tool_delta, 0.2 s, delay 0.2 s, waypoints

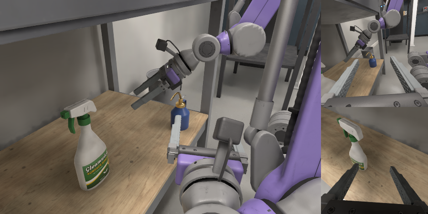R -69 292 583, -79 61 -2, -4 -1 100, 80. L 77 223 335, 12 7 99, 99 5 -13, 80. Camera 528, 0 48 87, 100 0 0

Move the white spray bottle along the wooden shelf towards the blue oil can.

R530442555501501500500
